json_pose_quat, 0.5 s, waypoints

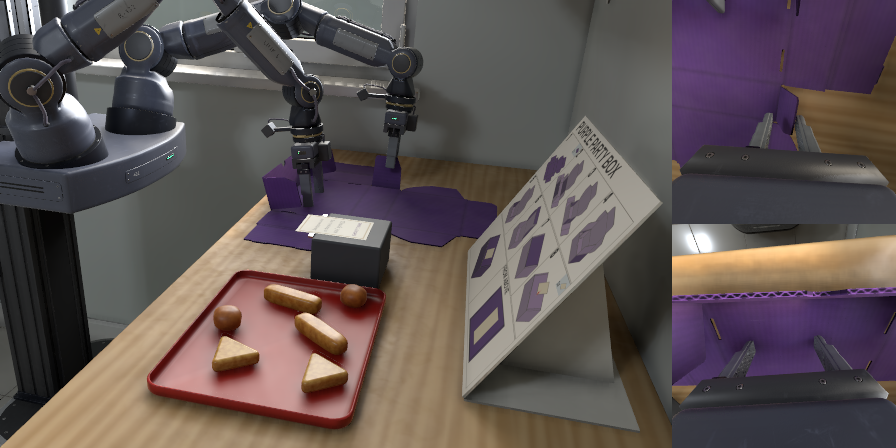R 515 63 16, 14 0 -99, -2 100 0, 85. L 660 219 65, -5 -6 -100, -1 100 -6, 32. Base. Camera 817 -1092 437, -19 90 -38, 97 23 5
{"right": {"position": [0.515, 0.063, 0.016], "rotation": [0.069, -0.009, 0.998, 0.001], "gripper": 0.085}, "left": {"position": [0.660, 0.219, 0.065], "rotation": [0.023, 0.006, -0.999, 0.032], "gripper": 0.032}, "base": [0.000, 0.000, 0.000]}

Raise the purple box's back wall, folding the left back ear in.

{"right": {"position": [0.515, 0.063, 0.007], "rotation": [0.070, -0.008, 0.998, -0.001]}, "left": {"position": [0.663, 0.234, 0.051], "rotation": [0.026, 0.007, -1.000, 0.002], "gripper": 0.024}}
